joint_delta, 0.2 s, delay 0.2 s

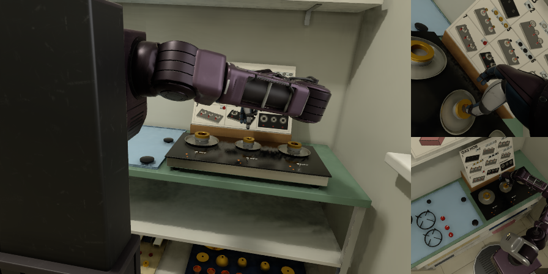R joints 60 68 -59 98 70 -58 14, 535 -313 148, 1 -1 -100, 97 25 0, 57, tips 13 5 105, 20 74 105, 6 74 105, -8 34 55, -18 32 50. Torso joints 707. Base. Camera -439 -295 417, 94 13 -33, 15 -99 6

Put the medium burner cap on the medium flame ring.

R527383488530449443544501t500500500i501500500m500500500r500500500l500500500 B500500500
